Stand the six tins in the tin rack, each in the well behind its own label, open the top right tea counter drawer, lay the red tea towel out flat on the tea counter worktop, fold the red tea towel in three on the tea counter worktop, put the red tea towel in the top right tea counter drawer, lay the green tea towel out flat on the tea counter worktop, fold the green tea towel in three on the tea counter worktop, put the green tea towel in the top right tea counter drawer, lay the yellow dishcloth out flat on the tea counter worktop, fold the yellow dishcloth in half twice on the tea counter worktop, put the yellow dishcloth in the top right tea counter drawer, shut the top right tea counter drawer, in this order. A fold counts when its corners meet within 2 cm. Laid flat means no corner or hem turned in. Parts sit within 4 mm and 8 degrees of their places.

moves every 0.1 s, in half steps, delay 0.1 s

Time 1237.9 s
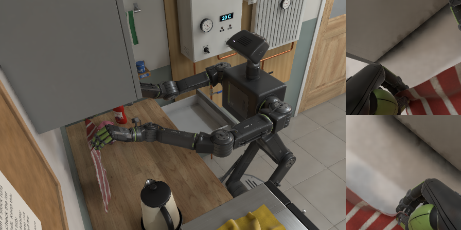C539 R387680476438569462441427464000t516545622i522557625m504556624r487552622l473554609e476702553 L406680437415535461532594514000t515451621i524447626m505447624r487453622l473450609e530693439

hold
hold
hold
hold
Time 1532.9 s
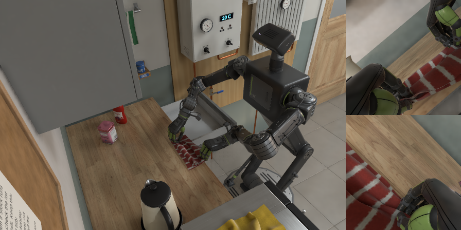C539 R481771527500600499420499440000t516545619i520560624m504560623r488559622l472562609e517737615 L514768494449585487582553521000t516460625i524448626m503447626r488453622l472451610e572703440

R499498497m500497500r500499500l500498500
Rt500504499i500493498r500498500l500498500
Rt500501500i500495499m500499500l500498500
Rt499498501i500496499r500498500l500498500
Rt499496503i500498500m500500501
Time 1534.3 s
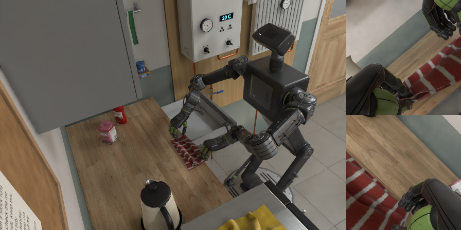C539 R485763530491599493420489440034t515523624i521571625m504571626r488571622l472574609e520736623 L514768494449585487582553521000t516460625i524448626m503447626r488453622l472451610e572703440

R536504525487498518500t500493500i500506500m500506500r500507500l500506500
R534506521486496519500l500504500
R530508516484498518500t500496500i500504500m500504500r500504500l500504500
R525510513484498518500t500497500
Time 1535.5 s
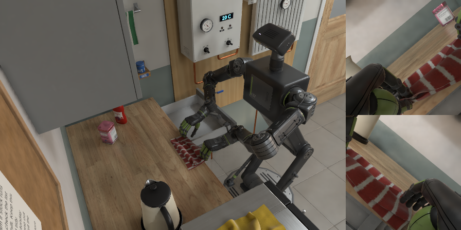C539 R496774536458585467434447448052t515514624i521580625m504580626r487581622l473583609e541745641 L514768494449585487582553521000t516460625i524448626m503447626r488453622l472451610e572703440

hold
hold
R500488500
R500480500t500499500i500501500m500501500r500501500l500501500
R498482499
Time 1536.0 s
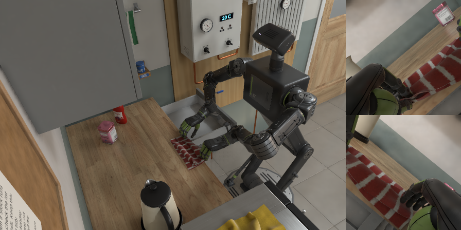C539 R496773536458585467433447448052t515513624i521580625m504580626r487581622l472583609e540744642 L514768494449585487582553521000t516460625i524448626m503447626r488453622l472451610e572703440

R496490495501498498500t500498500i500502500m500502500r500502500l500502500
R489494491t500498500i500502500
R486498492503500499500t500497500i500503500m500502500r500502500l500502500
R492504495t500498500i500502500r500502500
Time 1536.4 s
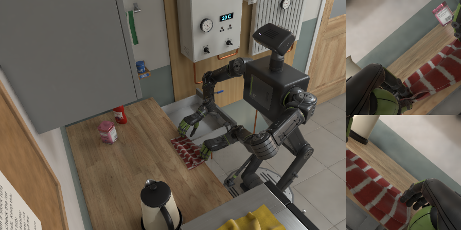C539 R494771535459585467433448447056t515512624i521582625m504582626r487582622l472585609e538743640 L514768494449585487582553521000t516460625i524448626m503447626r488453622l472451610e572703440

R497508498502500497500t500498500i500502500m500502500r500502500l500501500
R501514498
R503516499
R506512501
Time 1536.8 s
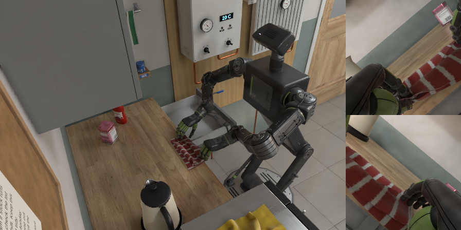C539 R493774535461586469433450446060t515509624i521584625m504584626r487584622l472587609e538744640 L514768494449585487582553521000t516460625i524448626m503447626r488453622l472451610e572703440

R508502503
R511498505501500498500
R515498507
R521498508
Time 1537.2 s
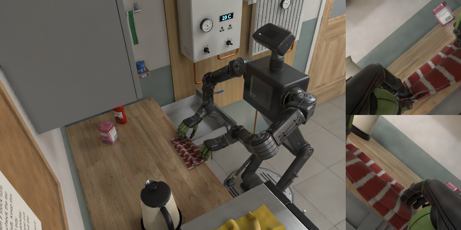C539 R494775536461587469432450446060t515509624i521584625m504584626r487585622l472587609e539744641 L514768494449585487582553521000t516460625i524448626m503447626r488453622l472451610e572703440

R522498509
R515498507
hold
hold
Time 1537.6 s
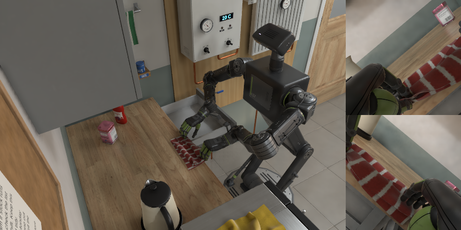C539 R498775538461587469432450446060t515509624i521584625m504584626r487585622l472587609e541744642 L514768494449585487582553521000t516460625i524448626m503447626r488453622l472451610e572703440

hold
hold
R504500498
hold
R503502499
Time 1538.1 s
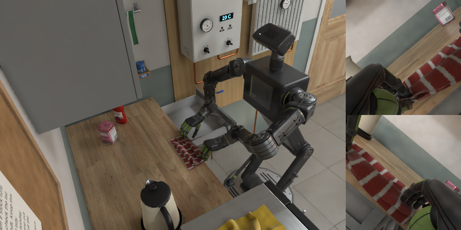C539 R498775537461587469432450446060t515509624i521584625m504584626r487585622l472587609e541744642 L514768494449585487582553521000t516460625i524448626m503447626r488453622l472451610e572703440

R500502500
R500502500
hold
hold
R503498499
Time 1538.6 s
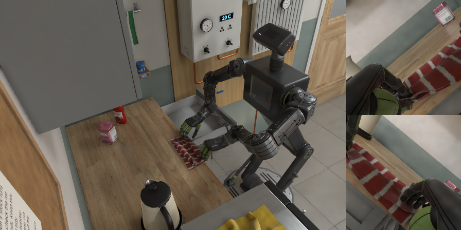C539 R497776537461587469432450446061t515509624i521585625m504585625r487585622l472587609e541744642 L514768494449585487582553521000t516460625i524448626m503447626r488453622l472451610e572703440

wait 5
R498498496m500499499
R493498496
R492498495
R493498496
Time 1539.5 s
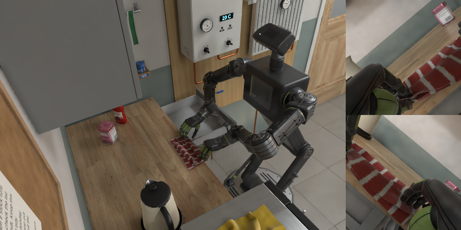C539 R496776537461587469432450446060t515509624i521585625m504584624r487585622l472587609e540744641 L514768494449585487582553521000t516460625i524448626m503447626r488453622l472451610e572703440

R494498494
R494498494m501500501
R492498495
R492498495
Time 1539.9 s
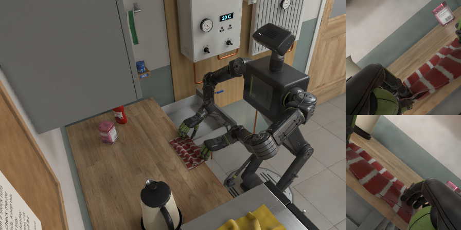C539 R494776536461587469432450446060t515509624i521585625m504584625r487585622l472587609e539745640 L514768494449585487582553521000t516460625i524448626m503447626r488453622l472451610e572703440

hold
Rm499500500
hold
hold
hold
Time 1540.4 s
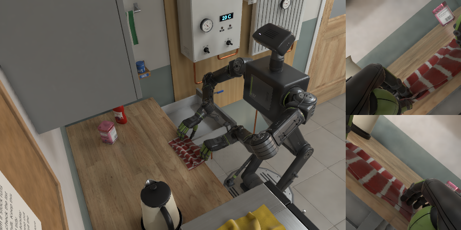C539 R493776535461587469432450446061t515509624i521585625m504584625r487585622l472587609e539745640 L514768494449585487582553521000t516460625i524448626m503447626r488453622l472451610e572703440

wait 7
R504498500
R508498503
R510498504
R510498504
R508498503
